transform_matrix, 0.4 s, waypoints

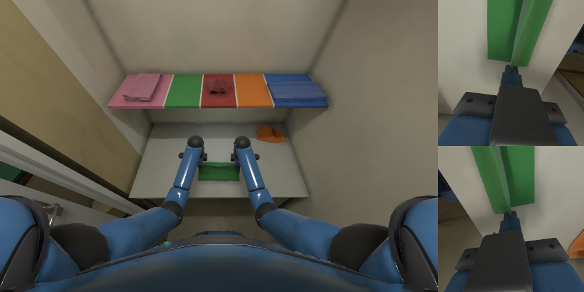R 516 -110 919, 1 -1 -100, 100 -2 1, 3. L 521 111 916, 1 0 -100, -100 2 -1, 3. Base. Head 0 54. Camera 104 0 1696, 58 0 -81, 0 -100 0
right matrix: 0.020 1.000 0.009 0.516 1.000 -0.019 -0.006 -0.110 -0.006 0.010 -1.000 0.919; gripper: 0.003
left matrix: -0.020 -1.000 0.006 0.521 -1.000 0.020 0.001 0.111 -0.001 -0.006 -1.000 0.916; gripper: 0.003
base: 0.000 0.000 0.000
head: 0.001 0.948

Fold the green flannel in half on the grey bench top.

right matrix: 0.022 0.997 -0.073 0.555 1.000 -0.022 0.001 -0.111 0.000 -0.073 -0.997 0.884; gripper: 0.000
left matrix: -0.027 -0.997 -0.076 0.561 -1.000 0.027 0.001 0.110 0.001 0.076 -0.997 0.881; gripper: 0.000
